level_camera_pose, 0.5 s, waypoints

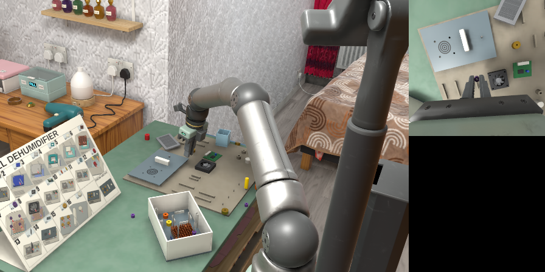R -17 826 1404, -14 99 10, 60 0 80, 11. Base. Camera 921, 2 47 88, 100 -5 0
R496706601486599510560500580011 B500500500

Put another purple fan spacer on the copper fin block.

R492701552484599504524500597000
